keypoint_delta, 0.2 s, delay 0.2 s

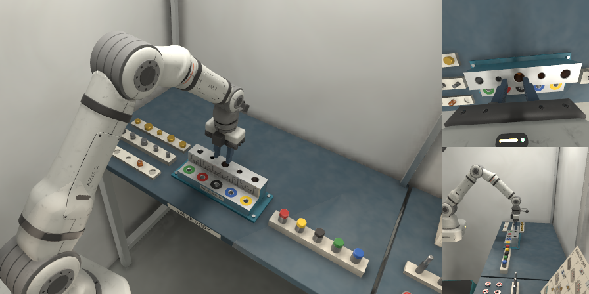R 44 738 771, 0 100 1, 83 0 -56, 33. Base. Camera 850, 3 67 74, 100 -5 0

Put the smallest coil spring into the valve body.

R412489530508500495493500505 B500500500
